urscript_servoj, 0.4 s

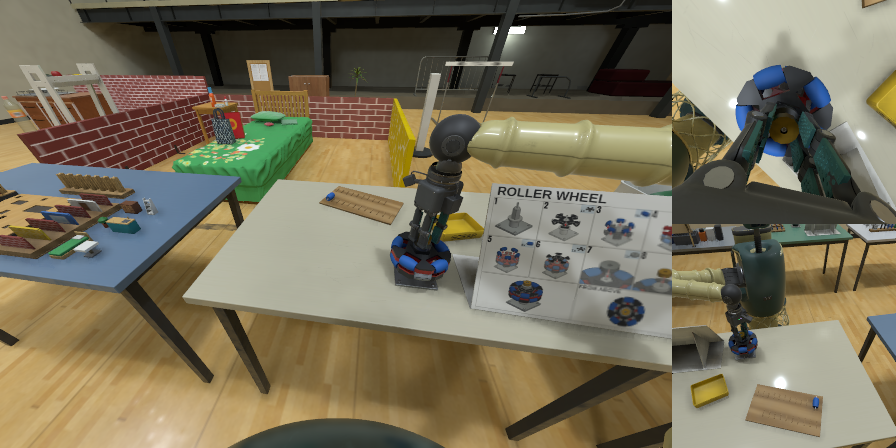R joints 132 57 66 125 -65 -88 -144, 564 -226 139, 0 0 -100, 46 -89 0, 31. Torso joints 431. Base. Camera 137 -2 494, 80 -1 -60, -1 -100 0
servoj([2.2961, 0.9882, 1.1512, 2.1758, -1.1432, -1.5275, -2.5207])
rq_move(184)
set_torso([0.431])
set_base([0.000, 0.000, 0.0000])

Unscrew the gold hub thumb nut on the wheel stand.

servoj([2.3312, 0.9785, 1.1091, 2.1757, -1.1323, -1.5061, -2.1569])
rq_move(160)
set_base([0.000, 0.000, 0.0002])
